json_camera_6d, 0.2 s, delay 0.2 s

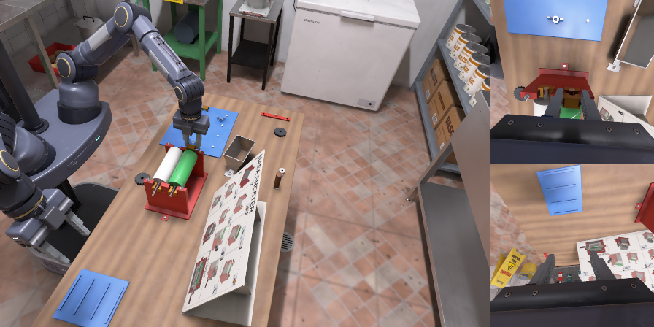R -372 175 692, 33 72 61, 27 -69 67, 61. L -182 -69 1111, -8 67 74, 97 22 -10, 31. Base. Camera 933, 8 -67 -73
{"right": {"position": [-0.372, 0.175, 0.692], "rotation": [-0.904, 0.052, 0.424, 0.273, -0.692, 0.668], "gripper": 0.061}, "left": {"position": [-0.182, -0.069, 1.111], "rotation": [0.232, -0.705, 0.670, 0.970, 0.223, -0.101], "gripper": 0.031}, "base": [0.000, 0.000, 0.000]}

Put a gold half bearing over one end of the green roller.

{"right": {"position": [-0.373, 0.175, 0.692], "rotation": [-0.904, 0.052, 0.424, 0.273, -0.692, 0.668], "gripper": 0.061}, "left": {"position": [-0.183, -0.065, 1.116], "rotation": [0.232, -0.705, 0.671, 0.970, 0.222, -0.102], "gripper": 0.025}, "base": [0.000, 0.000, 0.000]}
